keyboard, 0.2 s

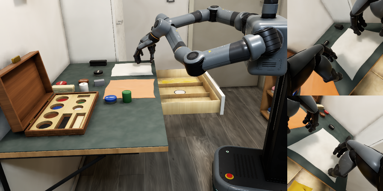R 6 404 1553, 0 100 0, -100 0 -8, 51, tips 16 13 123, 27 81 124, 6 81 124, -16 81 121. L -8 407 1390, 1 100 -1, 96 -1 -26, 52, tips 17 -12 123, 27 -81 125, 6 -81 125, -16 -81 121. Base. Camera 1296, -2 41 91, 100 4 0

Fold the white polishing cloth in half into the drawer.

R> a37 f4 w15 q2 x1 L> a33 f2 w16 q2 x1
